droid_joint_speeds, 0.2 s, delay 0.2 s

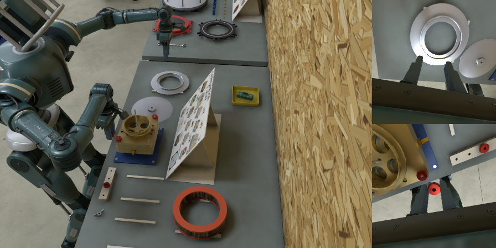R joints 89 39 -89 128 -91 91 -84, 330 -111 972, 0 -1 -100, -14 -99 1, 24. L joints 56 69 -45 80 87 -99 8, 456 472 973, 0 -17 -98, 2 -98 17, 43. Torso joints 408. Base. Camera 769 -1126 2019, -10 72 -68, 99 12 -1

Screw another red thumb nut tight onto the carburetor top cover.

[0.02, -0.26, 0.03, -0.12, 0.03, 0.03, -0.53, 1.00, 0.00, 0.00, 0.00, 0.01, 0.00, 0.00, 0.00, 0.61, 0.000, 0.000, 0.000, 0.00]
